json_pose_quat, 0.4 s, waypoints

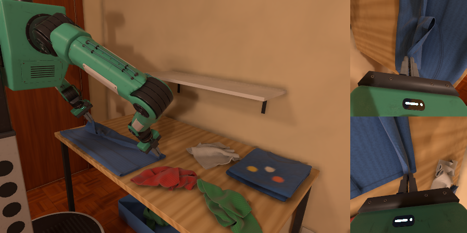R 459 -330 42, 55 -1 -83, 83 1 55, 4. L 375 177 97, 52 0 -85, -85 0 -52, 4. Base. Camera -249 -1100 584, 69 65 -32, 69 -72 4
{"right": {"position": [0.459, -0.330, 0.042], "rotation": [0.208, 0.676, 0.678, 0.202], "gripper": 0.004}, "left": {"position": [0.375, 0.177, 0.097], "rotation": [0.192, -0.679, 0.682, -0.190], "gripper": 0.004}, "base": [0.000, 0.000, 0.000]}

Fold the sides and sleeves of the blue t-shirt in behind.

{"right": {"position": [0.477, -0.327, 0.057], "rotation": [0.180, 0.684, 0.686, 0.174]}, "left": {"position": [0.431, 0.176, 0.137], "rotation": [0.157, -0.690, 0.690, -0.155]}, "base": [0.000, 0.001, 0.000]}
